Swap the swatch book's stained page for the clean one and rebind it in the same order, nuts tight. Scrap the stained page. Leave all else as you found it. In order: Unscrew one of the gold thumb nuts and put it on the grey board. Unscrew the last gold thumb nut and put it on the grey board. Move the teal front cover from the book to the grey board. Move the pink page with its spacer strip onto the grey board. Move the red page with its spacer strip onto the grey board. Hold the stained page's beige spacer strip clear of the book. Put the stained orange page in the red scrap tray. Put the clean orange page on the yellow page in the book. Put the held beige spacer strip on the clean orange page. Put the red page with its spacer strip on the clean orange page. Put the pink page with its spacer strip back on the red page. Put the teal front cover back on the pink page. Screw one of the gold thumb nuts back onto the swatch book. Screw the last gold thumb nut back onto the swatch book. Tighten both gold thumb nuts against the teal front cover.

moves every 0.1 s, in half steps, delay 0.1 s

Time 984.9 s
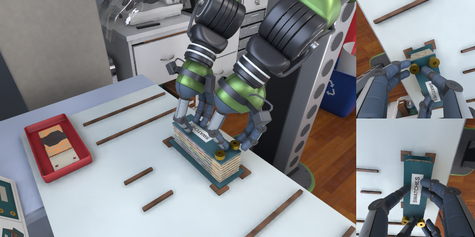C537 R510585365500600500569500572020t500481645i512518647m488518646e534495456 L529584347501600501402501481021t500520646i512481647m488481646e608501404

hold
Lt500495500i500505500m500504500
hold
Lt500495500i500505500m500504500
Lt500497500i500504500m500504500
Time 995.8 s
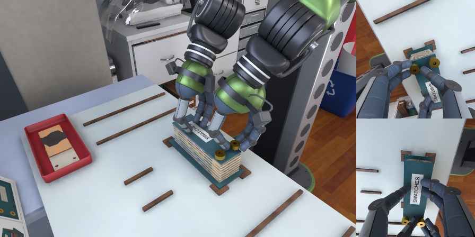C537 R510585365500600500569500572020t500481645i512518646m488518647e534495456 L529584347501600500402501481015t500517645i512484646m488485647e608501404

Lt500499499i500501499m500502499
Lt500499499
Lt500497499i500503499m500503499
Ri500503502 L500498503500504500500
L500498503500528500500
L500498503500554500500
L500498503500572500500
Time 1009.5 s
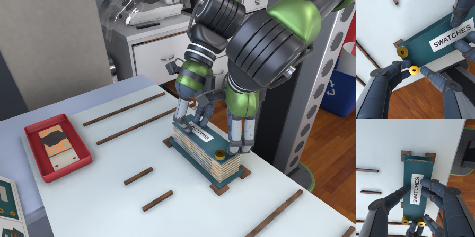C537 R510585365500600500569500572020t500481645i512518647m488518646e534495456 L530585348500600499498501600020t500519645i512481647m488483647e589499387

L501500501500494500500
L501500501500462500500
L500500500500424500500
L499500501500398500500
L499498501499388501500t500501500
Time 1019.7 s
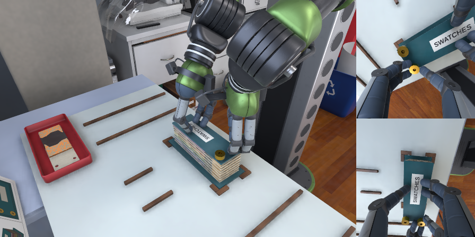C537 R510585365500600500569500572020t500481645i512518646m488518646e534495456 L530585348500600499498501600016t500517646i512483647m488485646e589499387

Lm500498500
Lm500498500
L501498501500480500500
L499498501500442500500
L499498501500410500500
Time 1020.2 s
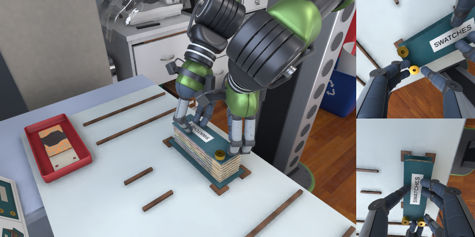C537 R510585365500600500569500572020t500481645i512518646m488518646e534495456 L530585348500600499495501600021t500520646i512481647m488481647e590499387

L499498501500392500500
L499500501500388500500
L499500501499386501500
L499500501499386501500
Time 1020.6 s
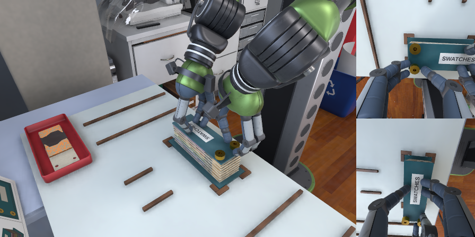C537 R510585365500600500569500572020t500481645i512518646m488518646e534495456 L530585348502600500440501580021t500520646i512481647m488481647e596501393

Ri500504502 L500498500499388501500
L500498500499388501500t500501500
L499498499499388501500
L499498499499408501500
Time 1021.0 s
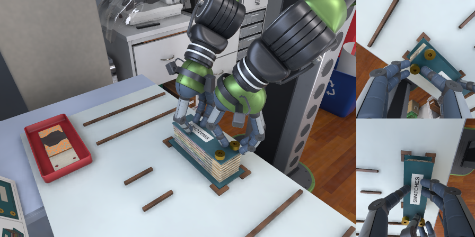C537 R510585365500600500569500572020t500481645i512518647m488518646e534495456 L530585348502600501402502522022t500520646i512481647m488481647e604501401

L497498500497446503500
hold
hold
hold
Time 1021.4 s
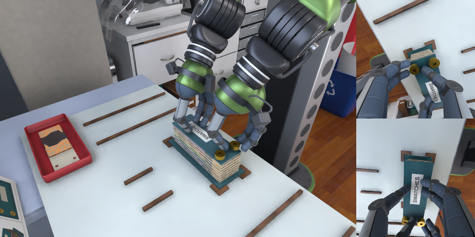C537 R510585365500600500569500572020t500481645i512518647m488518646e534495456 L529585347501600501402501481022t500520646i512481647m488481647e608501404

hold
Lt500495500i500506500m500505500
hold
Lt500495500i500506500m500505500
Lt500498499i500502499m500502499
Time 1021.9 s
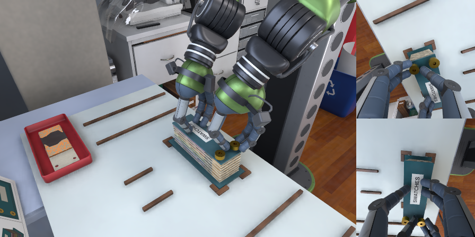C537 R510585365500600500569500572020t500481645i512518647m488518646e534495456 L529585347501600500402501481014t500516646i512485647m488485647e608501404

Lt500498499i500502499
Lt500497499i500504499m500503499
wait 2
L500498503500514500500
L500498503500540500500
L501498504500564500500
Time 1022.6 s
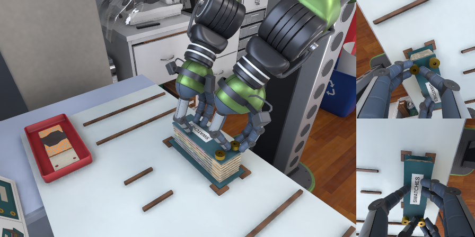C537 R510585365500600500569500572020t500481645i512518647m488518646e534495456 L529585347501600500401501483012t500515645i512486647m488486646e608501404

L501498504500576500500
L501498504500580500500
L501498504500582500500
L501498504500582500500
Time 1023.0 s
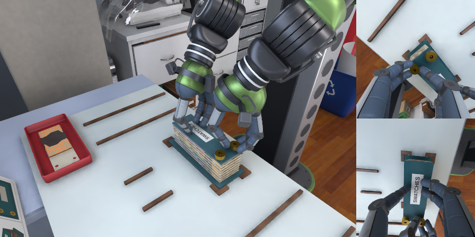C537 R510585365500600500569500572020t500481645i512518647m488518646e534495456 L529585347501600500403501525012t500515645i512486647m488487646e604501401

Ri500503501 L501498504501580499500
L501498504501580499500
L501498504501580499500
L501498504500580500500
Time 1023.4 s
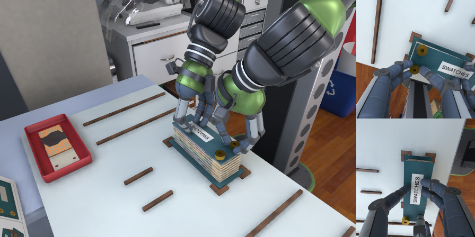C537 R510585365500600500569500572020t500481645i512518646m488518646e534495456 L529585348501600499427502569012t500515645i512486647m488487646e599501396

L503498503500580500500
L503498503501580499500
L501498501501580499500
L500498503501566499500
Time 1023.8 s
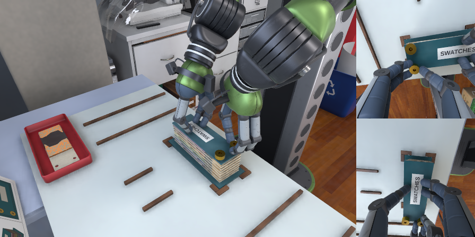C537 R510585365500600500569500572020t500481645i512518646m488518646e534495456 L530585348500600498469502595012t500515645i512486647m488487646e593500390

Ri500503502
L500498503
L500498503500504500500
hold
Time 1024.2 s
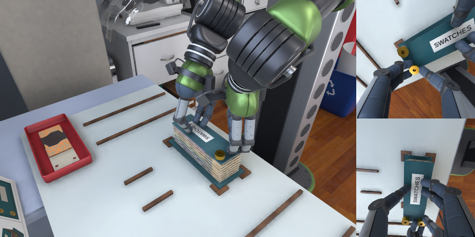C537 R510585365500600500569500572020t500481645i512518647m488518646e534495456 L530585348500600499497501600012t500515645i512486647m488486646e589499387

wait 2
Lt500499500i500502499m500501500
Lt500501500i500500501m500501500
Lt500502500i500498500m500498500
Lt500503500i500497500m500497500
Lt500504500i500496499m500496500
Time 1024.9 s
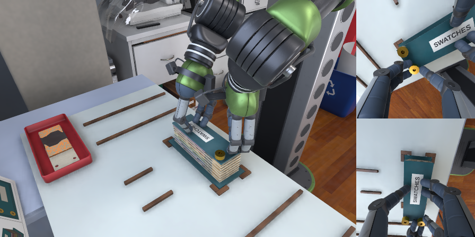C537 R510585365500600500569500572020t500481645i512518647m488518646e534495456 L530584348500600499498501600014t500516645i512484648m488485647e589499387

Lm500496500
L501500501
Li500498500m500499500
L501500501500478500500i500499500
L499500501500442500500
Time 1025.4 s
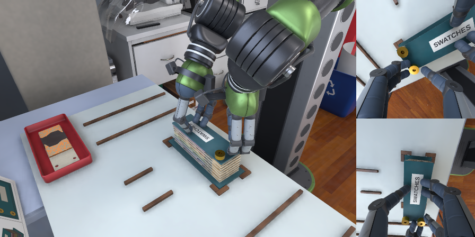C537 R510585365500600500569500572020t500481645i512518647m488518646e534495456 L530585348500600499498501600022t500520646i512481647m488481647e589499387

L499498501500408500500i500501500
L499498501500392500500
L500498500500388500500
L499500501499388501500
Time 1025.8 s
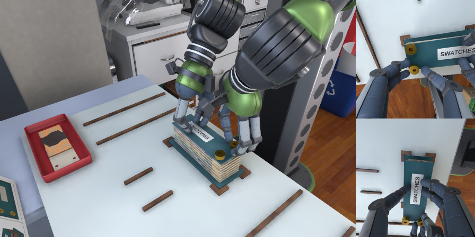C537 R510585365500600500569500572020t500481645i512518647m488518646e534495456 L529585348501600499454501589022t500520646i512481647m488481647e594500391

L499500499499388501500
L500500500499388501500
L500498500499386501500
L500498500499386501500
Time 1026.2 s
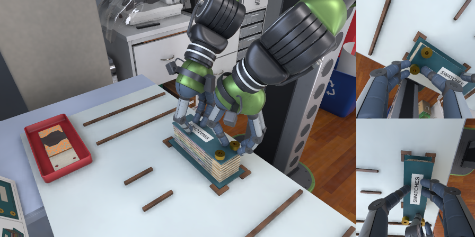C537 R510585365500600500569500572020t500481645i512518647m488518646e534495456 L529585347502600500408502539021t500520645i512481647m488481647e602501399

L497498500499408501500
L497498500497446503500
hold
hold
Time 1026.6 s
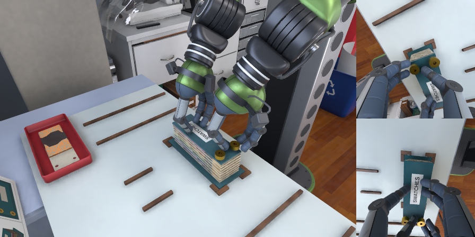C537 R510585365500600500569500572020t500481645i512518647m488518646e534495456 L529585347501600501402501483021t500520645i512481647m488481647e607501404

hold
hold
Lt500495500i500506500m500505500
Ri500504501
Lt500495500i500506500m500505500
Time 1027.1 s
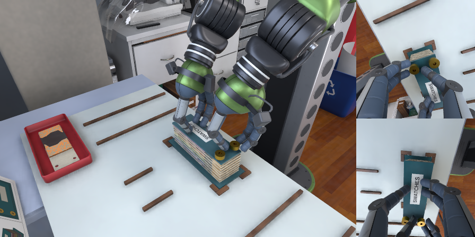C537 R510585365500600500569500572020t500481645i512518647m488518646e534495456 L529585347501600500402501481020t500519646i512482647m488482647e608501404

Lt500498499i500503499m500502499
hold
Lt500497499i500504498m500503499
Li500504499
hold
L500498503500514500500
Ri500503502 L500498503500542500500
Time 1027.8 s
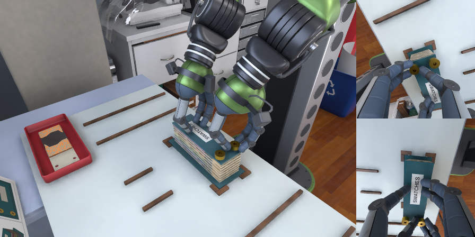C537 R510585365500600500569500572020t500481645i512518646m488518646e534495456 L529585347501600500402501481012t500515645i512486647m488486647e608501404

L500500506500564500500
L500500506500576500500
L501500504500580500500
L501498504500582500500
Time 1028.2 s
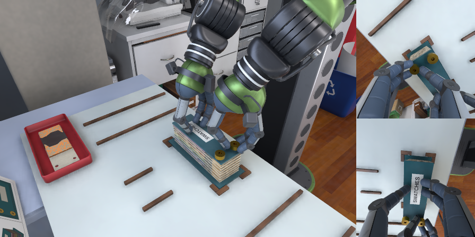C537 R510585365500600500569500572020t500481645i512518647m488518646e534495456 L529585347501600500401501513011t500515645i512486647m488486646e605501402

L501498504501582499500
L500498503501580499500
L501498504501580499500
L503498503501580501500
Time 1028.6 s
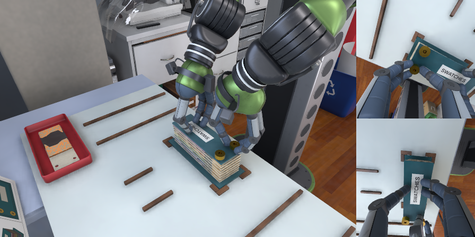C537 R510585365500600500569500572020t500481645i512518647m488518646e534495456 L529585348501600499419502559011t500515645i512486647m488486646e600501397

L503498503500580500500
L503498503501580499500
L503498503501580499500
L503498503501580499500
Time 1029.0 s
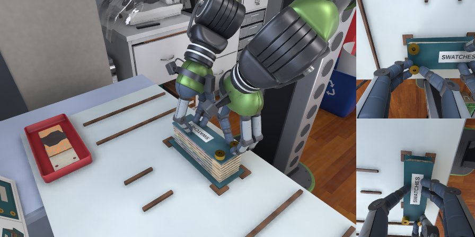C537 R510585365500600500569500572020t500481645i512518647m488518646e534495456 L530585348500600499457501590011t500515645i512486647m488487646e594500391

L503498503500566500500
hold
L501498501501516499500
hold
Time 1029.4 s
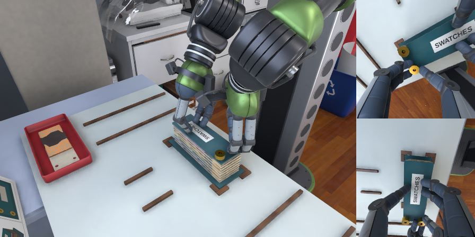C537 R510585365500600500569500572020t500481645i512518647m488518646e534495456 L530585348500600499497501600011t500515645i512486647m488487646e590499387

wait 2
Lt500498499i500502499m500501500
Lt500499500i500501500m500501500
Lt500502500i500498500m500498500
Lt500503500i500497500m500497500
Lt500504500i500496500m500495500
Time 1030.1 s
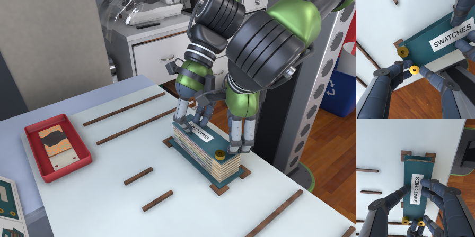C537 R510585365500600500569500572020t500481645i512518647m488518646e534495456 L530585348500600500498500600013t500516646i512485648m488486647e589499387

Li500496500
Lt500502500i500496500
Li500498499
L499500501499478501500i500500499
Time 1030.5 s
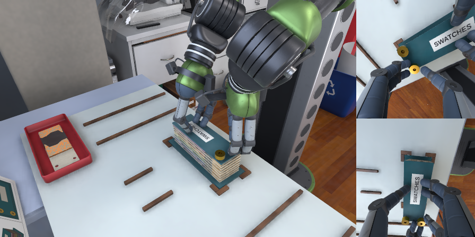C537 R510585365500600500569500572020t500481645i512518647m488518646e534495456 L530585348500600500498500600021t500519646i512481648m488482647e589499387

L497500503499442501500
L497500503500408500500
L499498501500392500500
L499498501500388500500
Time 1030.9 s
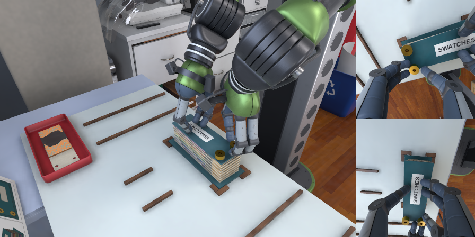C537 R510585365500600500569500572020t500481645i512518647m488518646e534495456 L529585348501600499470501595021t500520645i512481647m488481647e592500389

L499498501499388501500
L500500500499388501500
L500500500499386501500
L500498500499386501500
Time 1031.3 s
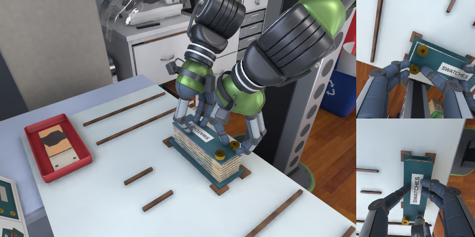C537 R510585365500600500569500572020t500481645i512518647m488518646e534495456 L529585348502600500416502554021t500520645i512481647m488481647e600501397

L500498500499386501500
L499498499499408501500
L497498500499446501500
hold
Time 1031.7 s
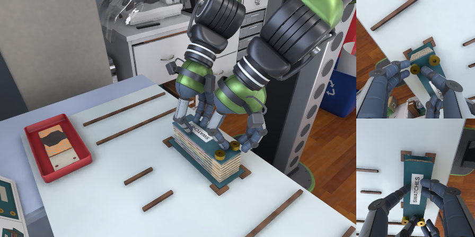C537 R510585365500600500569500572020t500481645i512518647m488518646e534495456 L529585347502600501401502490021t500520645i512481647m488481647e607501403

hold
hold
hold
Lt500495500i500505500m500505500
hold
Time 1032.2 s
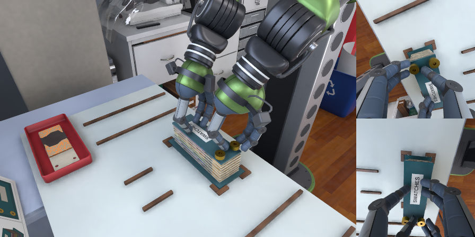C537 R510585365500600500569500572020t500481645i512518647m488518646e534495456 L529585347501600501402501480021t500520645i512481647m488481647e607501404

Lt500495500i500505500m500505500
Lt500499500i500501500m500502500
Lt500498499i500502499m500502499
Lt500497499i500503499m500503499
hold
Lt500497499
L500498503499514501500
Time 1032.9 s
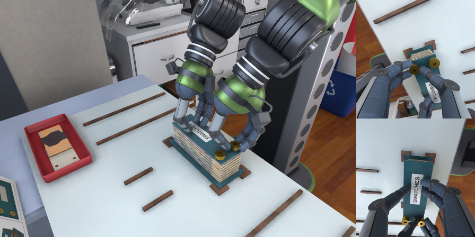C537 R510585365500600500569500572020t500481645i512518647m488518646e534495456 L529585347501600501402501481012t500515645i512485647m488486647e607501404

L500500503499542501500
L501500504500564500500
L501500504500576500500
L501500504500580500500
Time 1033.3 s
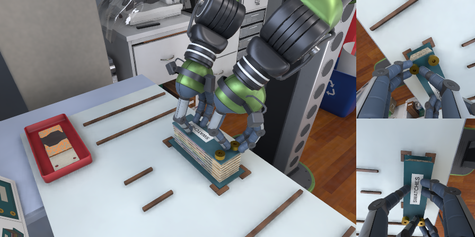C537 R510585365500600500569500572020t500481645i512518647m488518646e534495456 L529585347501600500400501501012t500515645i512485646m488486647e606501403

L501498504500582500500
Ri500504501 L501498504500582500500
L501498501501580499500
L503498503501580499500
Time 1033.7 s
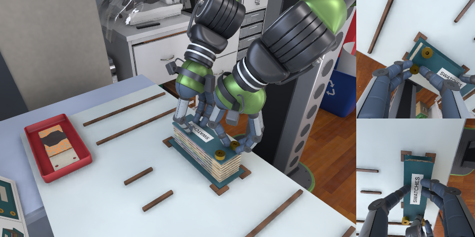C537 R510585365500600500569500572020t500481645i512518647m488518646e534495456 L529585348501600499413501549012t500515645i512485647m488487647e602501398

L501498501501580499500
L501498501500580500500
Ri500503502 L503500503500580500500
L503498503501580499500
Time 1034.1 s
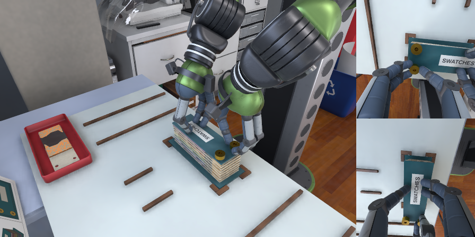C537 R510585365500600500569500572020t500481645i512518646m488518646e534495456 L529585348501600499446502584012t500515645i512485647m488487647e596500393

L501498501501580499500
L501498501501566499500
hold
L501498501500516500500
